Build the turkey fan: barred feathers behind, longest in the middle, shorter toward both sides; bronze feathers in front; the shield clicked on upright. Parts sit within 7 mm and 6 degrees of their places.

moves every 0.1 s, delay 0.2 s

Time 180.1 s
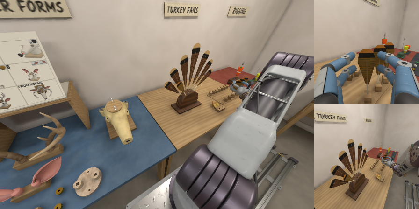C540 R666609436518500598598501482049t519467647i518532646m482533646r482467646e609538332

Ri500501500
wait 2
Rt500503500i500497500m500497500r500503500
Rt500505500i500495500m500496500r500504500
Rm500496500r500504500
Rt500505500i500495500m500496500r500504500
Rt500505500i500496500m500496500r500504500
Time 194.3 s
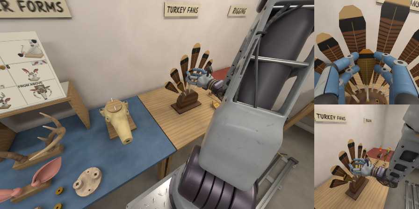C540 R557574407451502587586481548034t519475646i518525646m482525646r482475646e565488316

hold
R500502500
R500502500
R500502501
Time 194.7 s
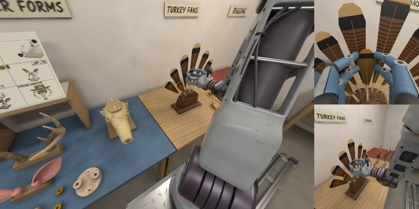C540 R557574408451502587586481548034t519475646i518525646m482525646r482475646e566488317

R500502500
hold
R500500500
hold
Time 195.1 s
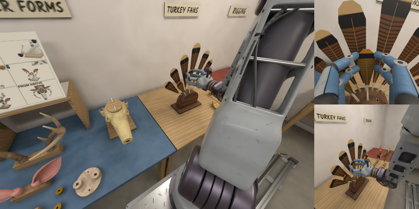C540 R557575408451502587586481548034t519475646i518525646m482525646r482475646e566489317

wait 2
R500501500
R500502501
R501504501
R502505501
R502507500
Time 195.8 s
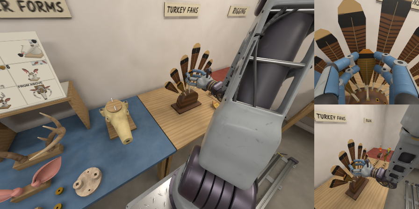C540 R557576408451502587586481548034t519475646i518525646m482525646r482475646e566489318

R501508500
R502507500
R502506500
R502506500
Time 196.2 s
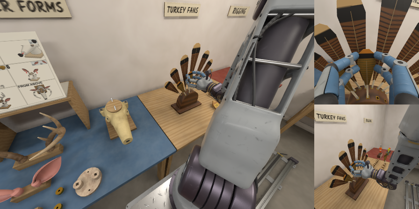C540 R558579408451502587586481548034t519475646i518525646m482525646r482475646e568491320

R501506500
R501505500
R500505501
hold
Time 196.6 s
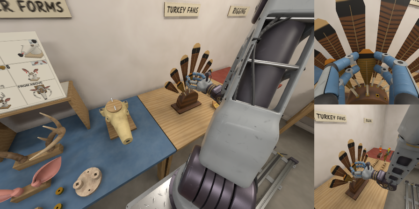C540 R558581408451502587586481548034t519475646i518525646m482525646r482475646e569493321

R500502500
R501502500
hold
R500502500
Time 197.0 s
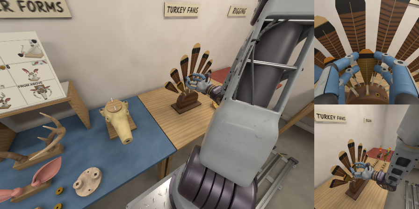C540 R559583408451502587586481548034t519475646i518525646m482525646r482475646e570494323

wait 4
R500501500t500503499i500495499m500495499r500505499
Rt499500500i500499500m500499500r500501500
Rt500499500i500501500m500501500r500499500
hold
Rt500499500i500501500m500501500r500499500
Rt500499500i500501500m500501500r500499500
Rt500495500i500505500m500505500r500495500
Rt500495500i500506500m500506500r500494500
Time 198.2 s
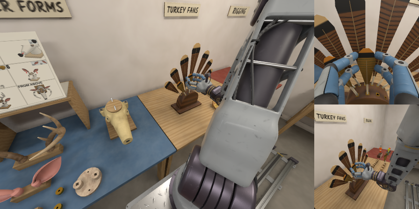C540 R559583408451502587586481548037t519473646i518526647m482526646r482473647e570494323

hold
R500500499t500498500i500503500m500503500
R501499497
R503500495
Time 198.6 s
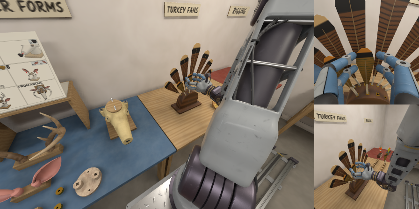C540 R559583408451502587586481548047t519468646i518531647m482531646r482468647e570494323

R505501493
R506501490
R506500488
R505500492
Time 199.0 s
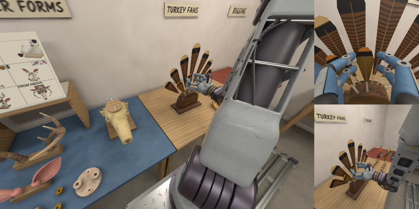C540 R560583406451502587586481548049t519468646i518533647m482532646r482467647e571494322

R502500497
hold
R500500500
Rt500499500i500501500m500501500
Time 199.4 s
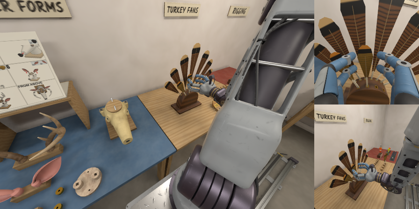C540 R562583403451502587586481548049t519468646i518533647m482532646r482467647e573493320

R504500497t500497500i500502500m500502500r500498500
R509500494
R516501492500501500500i500502500m500502500
R523502493500503501500
R531505499500505502500
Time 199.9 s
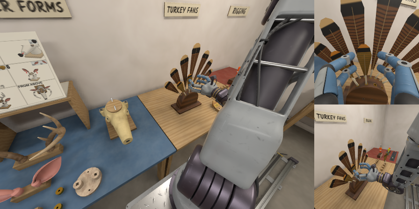C540 R564583401451502587586481548053t519465646i518534647m482534646r482466647e574493319

R537508507500507502500
R539510511500509502500
R539510510500510503500
R539509510500510503500
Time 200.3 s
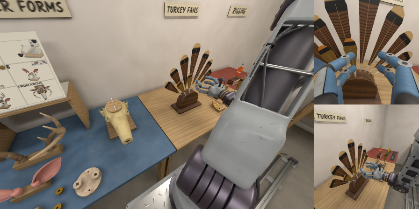C540 R578585402459501591590483541054t519465646i518535647m482535646r482466647e580496318

R541508510500510503500
R541508509499509502500
R541508509499509502500
R541507509500510503500
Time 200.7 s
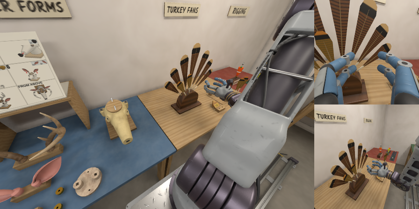C540 R596589406472500596595488528054t519465646i518535647m482535646r482466647e587502320

R541507510500510503500
R542508510500509502500
R541510511500508502500
R541511512500508502500
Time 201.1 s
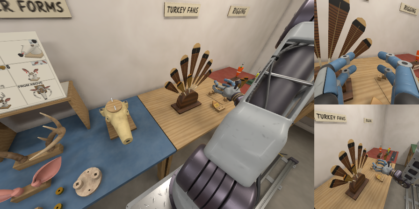C540 R614592411485499599598491515054t519465646i518535647m482535646r482466647e593507321

R541510512500508502500
R541509511500508502500
R540509510500507502500
R540509509500507502500
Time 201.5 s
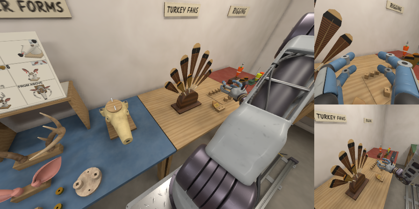C540 R632597416496499600600494504054t519465646i518535647m482535646r482466647e600514322

R540510509500506501500
R542510510500506501500
R543509510500507502500
R543508510499507502500
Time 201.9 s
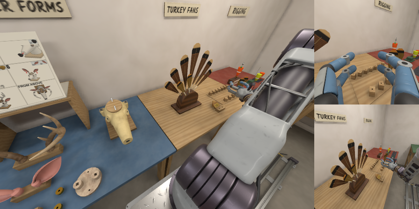C540 R650601420504499600600497496054t519465646i518535647m482535646r482466647e606522324

R541508511499507502500
R537509516500506502500
R532509522500505501500
R523509526500504500500
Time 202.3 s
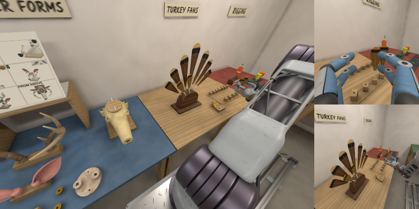C540 R669605425514500599599500486054t519465646i518535647m482535646r482466647e611531325

R512507528500502500500
R504505524
R502502518
R502501514
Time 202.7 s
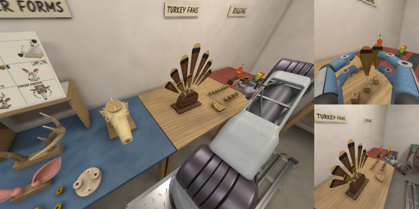C540 R677608435517500599599500483054t519465646i518535647m482535646r482466647e613542329

R502500512
R501500509
R501500507
R501500505
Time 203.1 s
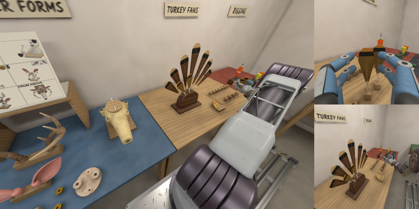C540 R678608441517500598598500483054t519465646i518535647m482535646r482466647e613547332

R500500503
R499500502
hold
R500500500
